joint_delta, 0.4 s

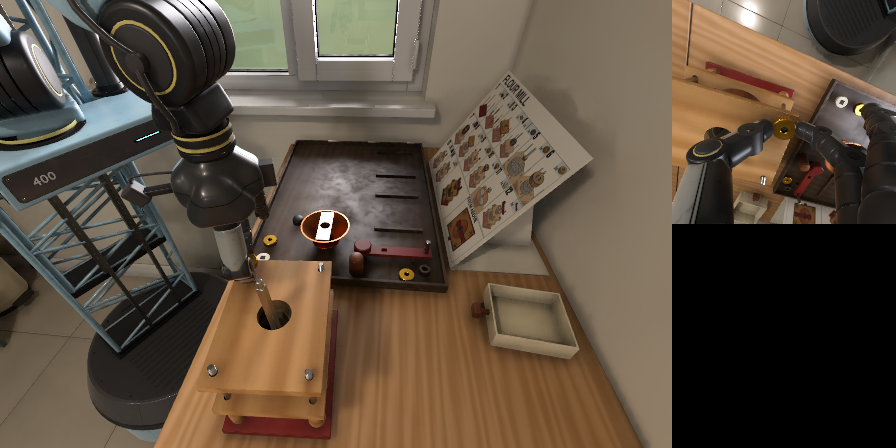R joints 26 27 35 119 -22 40 -115, 610 34 1021, -1 2 -100, -75 66 2, 25, tips 0 -25 175, 30 100 174, 0 23 178, -30 102 174. Torso joints 555. Camera 912 -141 1364, -46 60 -66, 81 59 -3

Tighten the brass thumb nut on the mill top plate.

R446485433501547488723485t500506498i500497502m500488496r500507496
